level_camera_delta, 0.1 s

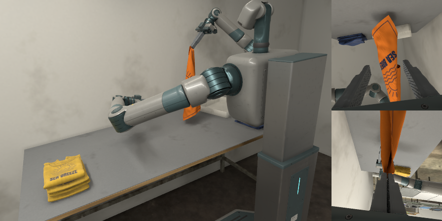R 166 132 1543, -63 70 -35, 48 0 -88, 2. L -89 453 1402, 85 23 47, -48 0 88, 70. Base. Camera 665, -3 34 94, 100 8 0

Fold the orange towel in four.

R502490502498500503498 L515516508498500505502 B500500500
